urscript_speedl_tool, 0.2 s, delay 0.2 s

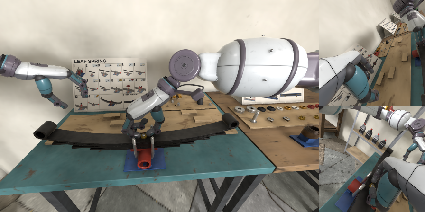R -54 298 301, -7 100 -2, -97 -7 -22, 6, tips 24 39 133, 26 77 136, 9 54 93. L -335 224 426, 19 97 18, -69 26 -68, 57, tips 21 -19 153, 30 -97 155, 6 -96 155. Base. Head -4 31. Camera 393, 0 52 86, 100 0 0

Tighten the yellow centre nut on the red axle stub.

speedl(in_tool([0.001, 0.001, -0.003, 0.03, 0.02, -0.09]), a=5) # right
rq_move(241) # right
set_thumb([0.000, 0.000, 0.000]) # right
set_index([0.000, 0.000, 0.000]) # right
set_middle([0.000, 0.000, 0.000]) # right
speedl(in_tool([0.000, 0.000, 0.000, 0.00, 0.00, 0.00]), a=5) # left
rq_move(134) # left
set_thumb([0.000, 0.000, 0.000]) # left
set_index([0.000, 0.000, 0.000]) # left
set_middle([0.000, 0.000, 0.000]) # left
set_base([0.000, 0.000, 0.00])
set_head([0.00, 0.00])
